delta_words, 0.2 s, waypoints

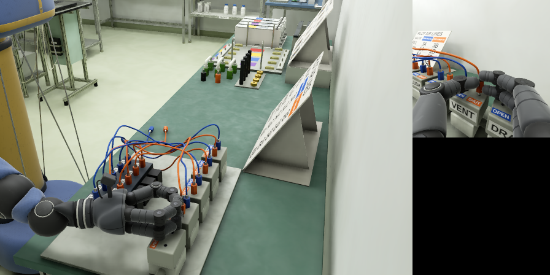R -41 503 603, 99 -1 15, 15 -5 -99, 1, tips 0 -15 160, 15 4 161, -15 12 161. Camera 622, 1 49 87, 100 -2 0

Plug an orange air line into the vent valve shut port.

R left 1 down 8 tipaway 0 close 1t500520487i500485489m500484491
